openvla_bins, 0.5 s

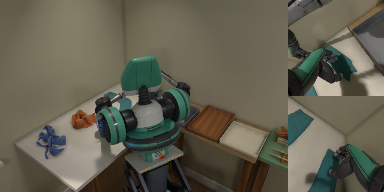R -10 -82 2126, 0 86 52, -68 -38 63, 52, tips 15 14 124, 21 80 126, 4 80 125, -12 81 122, -27 83 109. L 71 47 1907, 0 86 51, -49 44 -75, 52, tips 15 -13 124, 21 -80 126, 4 -80 125, -12 -81 122, -28 -83 109. Base. Camera 1072, 0 -86 -51

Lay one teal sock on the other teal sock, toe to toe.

128 132 132 128 128 128 137 128 128 128 128 128 128 128 128 128 128 128 128 128 128 128 138 132 135 128 132 131 137 128 128 128 128 128 128 128 128 128 128 128 128 128 128 128 128 128 128
